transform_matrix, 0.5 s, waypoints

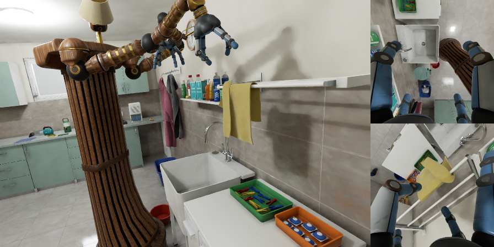R 897 -136 1644, 26 26 -93, 65 66 37, 80, tips 0 -50 179, 144 0 159, 0 50 179, -145 0 158. L 477 143 1677, 0 0 -100, 0 -100 0, 195, tips 0 110 179, 110 0 179, 0 -110 179, -110 0 179. Camera 1136 -1022 1539, -43 88 -20, 90 42 -10
right matrix: -0.710 0.654 0.261 0.897 0.704 0.660 0.261 -0.136 -0.001 0.369 -0.929 1.644; gripper: 0.080; thumb: 0.000 -0.050 0.179; index: 0.144 0.000 0.159; middle: 0.000 0.050 0.179; ring: -0.145 0.000 0.158
left matrix: 1.000 0.001 -0.002 0.477 0.001 -1.000 -0.001 0.143 -0.002 0.001 -1.000 1.677; gripper: 0.195; thumb: 0.000 0.110 0.179; index: 0.110 0.000 0.179; middle: 0.000 -0.110 0.179; ring: -0.110 0.000 0.179

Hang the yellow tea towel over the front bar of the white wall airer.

right matrix: -0.710 0.662 0.240 0.868 0.704 0.666 0.245 -0.188 0.002 0.343 -0.939 1.647; index: 0.147 0.000 0.157; middle: 0.000 0.050 0.178; ring: -0.146 0.000 0.157
left matrix: 1.000 0.000 -0.002 0.477 0.000 -1.000 -0.001 0.143 -0.002 0.001 -1.000 1.677
